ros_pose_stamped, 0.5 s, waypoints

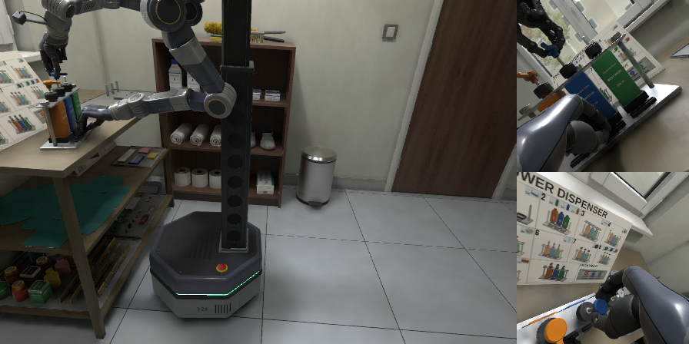R 497 49 988, 0 0 -100, 75 -66 0, 21, tips 15 29 124, 23 64 125, 7 66 125, -10 43 56, -22 42 51. L 429 48 789, 58 -2 -82, -81 2 -58, 0, tips 14 -49 123, 22 -56 126, 3 -51 126, -13 -47 122, -28 -49 109. Base. Camera -147 1175 1199, -5 -89 -45, -100 3 5
right_pose: {position: {x: 0.4966, y: 0.0488, z: 0.9881}, orientation: {x: 0.912, y: 0.411, z: -0.002, w: 0.000}}
right_gripper: {position: 0.0208}
right_thumb: {thumb_x: 0.0154, thumb_y: 0.0289, thumb_z: 0.1241}
right_index: {index_x: 0.0232, index_y: 0.0638, index_z: 0.1252}
right_middle: {middle_x: 0.0065, middle_y: 0.0656, middle_z: 0.1251}
right_ring: {ring_x: -0.0101, ring_y: 0.0433, ring_z: 0.0558}
right_little: {little_x: -0.0219, little_y: 0.0418, little_z: 0.0508}
left_pose: {position: {x: 0.4293, y: 0.0483, z: 0.7893}, orientation: {x: -0.663, y: 0.684, z: -0.219, w: 0.211}}
left_gripper: {position: 0.0000}
left_thumb: {thumb_x: 0.0141, thumb_y: -0.0486, thumb_z: 0.1227}
left_index: {index_x: 0.0215, index_y: -0.0556, index_z: 0.1257}
left_middle: {middle_x: 0.0033, middle_y: -0.0515, middle_z: 0.1259}
left_ring: {ring_x: -0.0126, ring_y: -0.0472, ring_z: 0.1217}
left_little: {little_x: -0.0276, little_y: -0.0490, little_z: 0.1095}
base: {forward: 0.0000, left: 0.0000, turn_left: 0.000}

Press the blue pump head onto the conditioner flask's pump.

right_pose: {position: {x: 0.4977, y: 0.0496, z: 0.9809}, orientation: {x: 0.912, y: 0.411, z: -0.002, w: 0.000}}
right_gripper: {position: 0.0058}
right_thumb: {thumb_x: 0.0171, thumb_y: 0.0433, thumb_z: 0.1201}
right_index: {index_x: 0.0222, index_y: 0.0567, index_z: 0.1232}
right_middle: {middle_x: 0.0065, middle_y: 0.0586, middle_z: 0.1231}
right_ring: {ring_x: -0.0102, ring_y: 0.0430, ring_z: 0.0558}
right_little: {little_x: -0.0213, little_y: 0.0410, little_z: 0.0515}
left_pose: {position: {x: 0.4323, y: 0.0513, z: 0.7842}, orientation: {x: -0.665, y: 0.683, z: -0.217, w: 0.210}}
left_gripper: {position: 0.0001}
left_thumb: {thumb_x: 0.0152, thumb_y: -0.0493, thumb_z: 0.1221}
left_index: {index_x: 0.0206, index_y: -0.0504, index_z: 0.1240}
left_middle: {middle_x: 0.0037, middle_y: -0.0483, middle_z: 0.1244}
left_ring: {ring_x: -0.0126, ring_y: -0.0471, ring_z: 0.1217}
left_little: {little_x: -0.0275, little_y: -0.0490, little_z: 0.1095}
base: {forward: 0.0001, left: 0.0000, turn_left: 0.000}
